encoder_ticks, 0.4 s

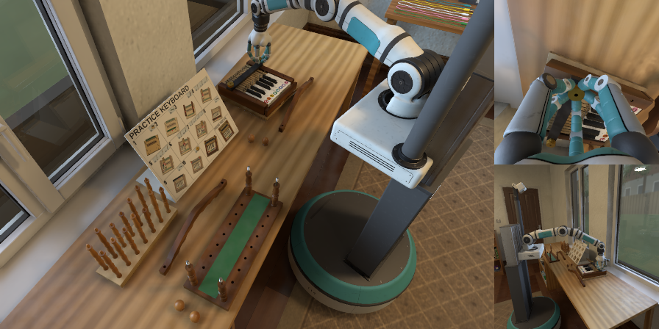R joints 10 72 46 0 62 -165, 774 -124 103, 0 0 -100, -91 42 0, 21, tips 0 -18 145, 16 -5 145, 10 15 145, -11 15 146, -18 -5 146. Torso joints 672. Base. Camera -159 909 1017, 44 -45 -77, -71 -70 0
2161,2865,2575,2050,2751,168,21,0,-18,145,16,-5,145,10,15,145,-11,15,146,-18,-5,146,672,0,0,2048

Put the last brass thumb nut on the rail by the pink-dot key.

2160,2880,2548,2049,2762,169,6,-1,6,128,-15,3,123,-13,-11,119,13,-14,117,18,4,117,672,0,0,2048
